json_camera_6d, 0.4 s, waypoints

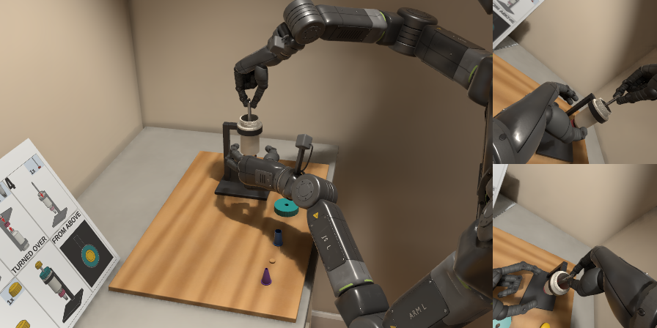R 8 -141 1188, -4 87 50, -92 -23 33, 0, tips 15 38 124, 16 55 125, 7 45 63, -10 43 56, -22 42 51. L 14 -31 1181, -7 -41 91, 100 -5 6, 58, tips 15 -11 124, 24 -83 125, 6 -83 125, -10 -40 66, -21 -39 60. Base. Camera 700, -1 -87 -49
{"right": {"position": [0.008, -0.141, 1.188], "rotation": [-0.401, 0.443, -0.802, -0.915, -0.234, 0.329], "gripper": 0.000, "thumb": [0.015, 0.038, 0.124], "index": [0.016, 0.055, 0.125], "middle": [0.007, 0.045, 0.063], "ring": [-0.010, 0.043, 0.056], "little": [-0.022, 0.042, 0.051]}, "left": {"position": [0.014, -0.031, 1.181], "rotation": [-0.020, -0.909, -0.417, 0.997, -0.048, 0.057], "gripper": 0.058, "thumb": [0.015, -0.011, 0.124], "index": [0.024, -0.083, 0.125], "middle": [0.006, -0.083, 0.125], "ring": [-0.010, -0.040, 0.066], "little": [-0.021, -0.039, 0.060]}, "base": [0.000, 0.000, 0.000]}

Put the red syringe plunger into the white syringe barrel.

{"right": {"position": [0.009, -0.137, 1.190], "rotation": [-0.401, 0.443, -0.802, -0.915, -0.232, 0.330], "gripper": 0.001, "thumb": [0.018, 0.055, 0.118], "index": [0.019, 0.039, 0.119], "middle": [0.007, 0.045, 0.063], "ring": [-0.011, 0.043, 0.055], "little": [-0.021, 0.041, 0.051]}, "left": {"position": [0.014, -0.031, 1.181], "rotation": [-0.020, -0.909, -0.417, 0.997, -0.048, 0.057], "gripper": 0.058, "thumb": [0.015, -0.011, 0.124], "index": [0.024, -0.083, 0.125], "middle": [0.006, -0.083, 0.125], "ring": [-0.010, -0.040, 0.067], "little": [-0.021, -0.039, 0.060]}, "base": [0.000, 0.000, 0.000]}
